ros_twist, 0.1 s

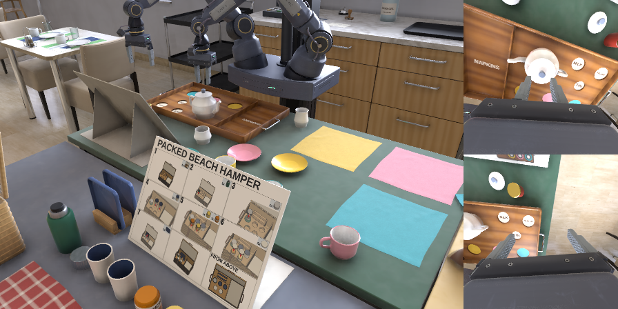R 461 -458 222, 0 0 -100, 18 -98 0, 110. L 392 -146 175, 1 0 -100, 22 -98 1, 39. Base. Camera 1486 924 711, -66 -56 -51, -63 77 -3

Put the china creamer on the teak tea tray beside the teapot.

right_twist: {linear: {x: 0.000, y: 0.000, z: 0.000}, angular: {x: 0.00, y: 0.00, z: 0.00}}
right_gripper: {position: 0.110}
left_twist: {linear: {x: -0.026, y: 0.125, z: 0.033}, angular: {x: 0.00, y: 0.00, z: 0.00}}
left_gripper: {position: 0.045}
cmd_vel: {linear: {x: 0.000, y: 0.000}, angular: {z: 0.00}}
